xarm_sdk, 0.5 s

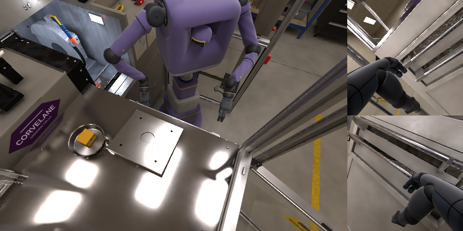R 244 -399 954, 42 6 -91, 82 -44 35, 63, tips 17 3 105, 26 81 106, 7 81 106. L 535 -16 1095, 34 -22 -91, -76 51 -41, 71, tips 17 3 106, 26 -83 106, 7 -83 106. Camera 889 -497 2013, -43 20 -88, 36 93 4
right.set_servo_cartesian([243.8, -399.0, 954.3, 158.6, -13.3, 67.0])
right.set_gripper_position(645)
right.move_thumb(16.7, 3.2, 105.4)
right.move_index(26.3, 81.5, 105.7)
right.move_middle(7.2, 81.5, 105.7)
left.set_servo_cartesian([534.6, -15.6, 1095.4, -155.9, 0.3, -123.9])
left.set_gripper_position(727)
left.move_thumb(16.6, 2.8, 105.5)
left.move_index(26.3, -83.4, 106.5)
left.move_middle(7.2, -83.4, 106.5)

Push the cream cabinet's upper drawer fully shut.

right.set_servo_cartesian([208.2, -363.3, 965.0, 158.7, -13.4, 67.0])
right.set_gripper_position(623)
right.move_thumb(16.8, 2.2, 105.3)
right.move_index(26.3, 78.0, 106.4)
right.move_middle(7.2, 78.5, 106.7)
left.set_servo_cartesian([534.3, -15.3, 1095.6, -155.9, 0.3, -123.8])
left.move_thumb(16.6, 2.1, 105.5)
left.move_index(26.3, -83.8, 106.7)
left.move_middle(7.2, -82.1, 106.3)
